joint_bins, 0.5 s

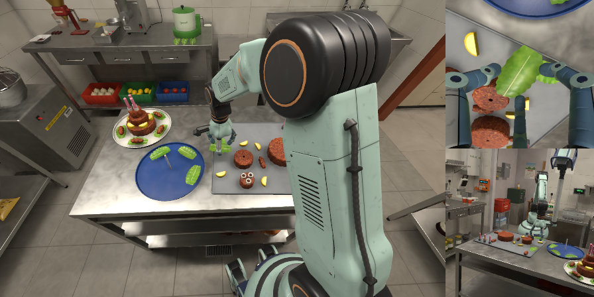R joints -5 23 101 -2 48 31, 478 39 942, 0 -1 -100, 90 -43 0, 60, tips 0 -38 146, 33 20 146, -33 19 146. Torso joints 255. Base. Head -20 52. Camera 45 185 1497, 59 -21 -78, -34 -94 0

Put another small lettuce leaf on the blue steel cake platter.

79 122 137 119 127 171 81 128 128 128 128 128 128 128 128 128 128 128 128 128 128 128
